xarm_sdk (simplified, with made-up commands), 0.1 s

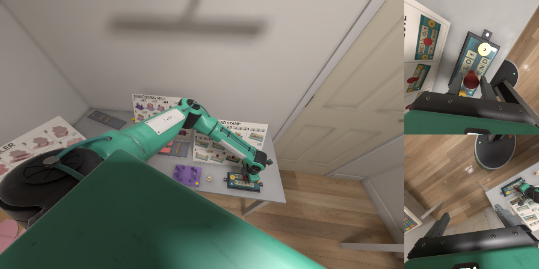R 406 -412 494, 0 0 -100, 0 100 0, 110. L 485 -47 74, -1 0 -100, -82 -57 0, 41. Base. Head 29 52. Camera 122 33 826, 54 30 -78, 48 -88 0
right.set_servo_cartesian([406.2, -412.3, 494.0, 179.9, -0.1, -180.0])
right.set_gripper_position(850)
left.set_servo_cartesian([484.8, -47.1, 74.3, 179.7, 0.3, -55.5])
left.set_gripper_position(319)
base.move(0.0, 0.0, 0.0)
head.move(28.7, 51.6)

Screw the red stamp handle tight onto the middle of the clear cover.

right.set_servo_cartesian([406.3, -412.5, 494.1, 179.9, -0.1, -180.0])
left.set_servo_cartesian([484.7, -46.9, 74.2, 179.7, 0.4, -31.2])
base.move(-0.1, -0.2, 0.0)
